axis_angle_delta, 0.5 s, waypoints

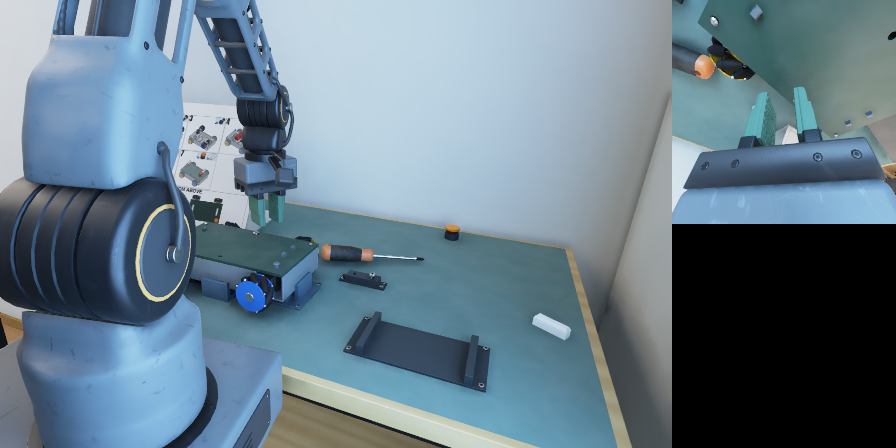R 460 36 108, 0 0 -100, -78 63 0, 24. Base. Camera -190 -256 362, 91 23 -35, 26 -97 3

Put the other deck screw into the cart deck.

position: 0.1 -5.6 0.0; rotation: -0.01 0.00 1.00 31.5
base: 0.0 0.0 0.0
